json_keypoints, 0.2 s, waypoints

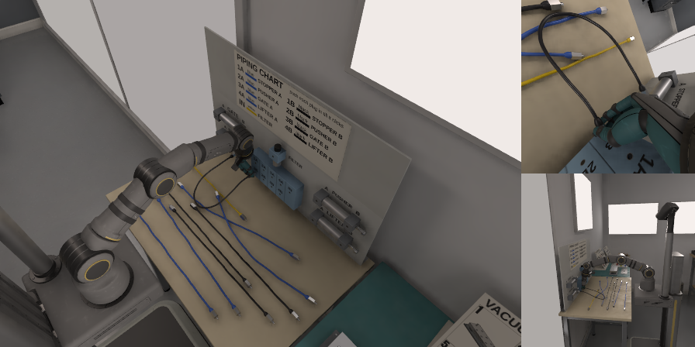R 643 53 73, 30 -45 -84, 0 88 -47, 6, tips 19 29 104, 19 49 106, 4 47 105. Base. Camera 106 -616 1058, 43 49 -75, 76 -65 1
{"arm": {"points": [607.4, 107.3, 174.6, 642.8, 41.6, 79.7, 642.8, 64.9, 67.3], "thumb": [18.7, 29.4, 104.2], "index": [19.3, 49.2, 106.3], "middle": [4.0, 47.5, 105.1]}, "base": [0.0, 0.0, 0.000]}

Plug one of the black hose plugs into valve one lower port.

{"arm": {"points": [611.6, 104.5, 175.3, 648.0, 41.4, 79.3, 648.2, 59.0, 69.9], "thumb": [18.1, 62.6, 85.9], "index": [15.9, 25.4, 94.1], "middle": [4.1, 36.0, 99.5]}, "base": [0.5, -0.4, 0.000]}
